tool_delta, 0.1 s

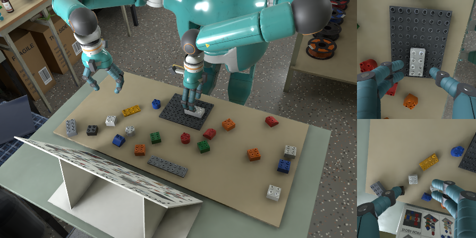R -286 626 713, 0 100 0, 99 0 -12, 54, tips 0 -36 146, 12 35 146, -12 35 146. L -4 710 707, -3 100 0, 43 1 90, 46, tips 0 32 146, 12 -30 146, -12 -31 147. Base. Camera 784, -6 75 66, 100 8 0

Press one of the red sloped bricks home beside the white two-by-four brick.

R500500500500500500501t500500500i500500500m500500500 L500500499500500500501t500500500i500500500m500500500 B500500500
